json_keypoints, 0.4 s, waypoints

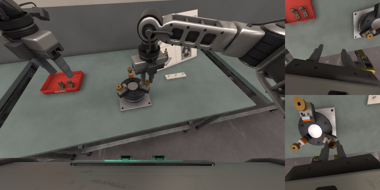R 403 -20 1000, 1 0 -100, 34 -94 0, 24. L 359 277 1090, 0 0 -100, -24 -97 0, 60. Base. Head 0 55. Camera 112 0 1308, 57 0 -82, 0 -100 0
{"right": {"points": [401.6, -20.3, 1120.3, 395.8, 0.3, 1000.3, 410.5, -40.7, 1000.4]}, "left": {"points": [358.6, 277.5, 1209.8, 349.0, 238.7, 1089.9, 368.1, 315.9, 1089.7]}, "base": [0.0, 0.0, 0.000], "head": [0.001, 0.961]}

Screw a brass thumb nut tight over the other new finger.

{"right": {"points": [401.4, -20.0, 1120.4, 401.3, -1.2, 1000.4, 404.8, -38.8, 1000.4]}, "base": [-0.1, 0.0, 0.000], "head": [0.000, 0.952]}
